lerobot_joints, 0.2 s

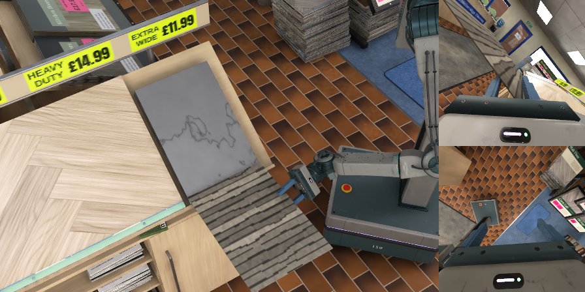R joints 27 108 110 116 -109 20, 353 -530 1421, 0 0 -100, 0 -100 0, 110. L joints -22 28 95 -74 -65 -24, 396 610 917, 50 87 4, 60 -38 70, 44. Torso joints 880. Camera 265 1579 2372, 21 -60 -77, -96 -27 -5
{"right_j1.pos": 27.1, "right_j2.pos": 108.1, "right_j3.pos": 110.2, "right_j4.pos": 116.3, "right_j5.pos": -109.5, "right_j6.pos": 20.3, "right_grip.pos": 100, "left_j1.pos": -21.8, "left_j2.pos": 28.3, "left_j3.pos": 94.5, "left_j4.pos": -73.8, "left_j5.pos": -64.6, "left_j6.pos": -24.4, "left_grip.pos": 40, "t1.pos": 879.6}

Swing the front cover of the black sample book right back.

{"right_j1.pos": 27.3, "right_j2.pos": 107.9, "right_j3.pos": 110.2, "right_j4.pos": 116.2, "right_j5.pos": -109.7, "right_j6.pos": 20.4, "right_grip.pos": 100, "left_j1.pos": -21.3, "left_j2.pos": 27.4, "left_j3.pos": 92.2, "left_j4.pos": -73.8, "left_j5.pos": -63.3, "left_j6.pos": -19.7, "left_grip.pos": 40, "t1.pos": 879.7}
